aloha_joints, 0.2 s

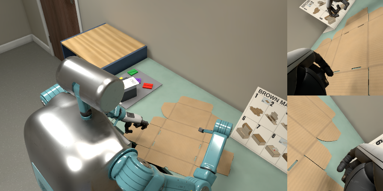R joints 45 22 -22 84 33 -84 2, 581 -232 76, -12 -4 -99, 95 30 -12, 27, tips 16 17 106, 16 76 107, 6 44 74. L joints 13 32 -39 140 14 -80 26, 357 94 76, 11 -8 -99, -85 50 -14, 28, tips 16 -17 106, 16 -76 107, 6 -44 75. Torso joints 346. Base. Camera -238 -596 1146, 50 54 -67, 73 -68 0
[0.231, 0.554, -0.680, 2.448, 0.248, -1.394, 0.450, 0.29, 0.016, -0.017, 0.106, 0.016, -0.076, 0.107, 0.006, -0.044, 0.075, 0.784, 0.391, -0.391, 1.467, 0.578, -1.457, 0.034, 0.29, 0.016, 0.017, 0.106, 0.016, 0.076, 0.107, 0.006, 0.044, 0.074, 0.346, 0.000, 0.000, 0.000]

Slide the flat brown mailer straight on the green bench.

[0.189, 0.548, -0.771, 2.419, 0.207, -1.268, 0.377, 0.28, 0.017, -0.017, 0.106, 0.016, -0.076, 0.107, 0.006, -0.044, 0.075, 0.901, 0.334, -0.427, 1.175, 0.619, -1.340, -0.143, 0.29, 0.016, 0.017, 0.107, 0.016, 0.076, 0.108, 0.006, 0.043, 0.073, 0.346, 0.000, 0.000, 0.000]
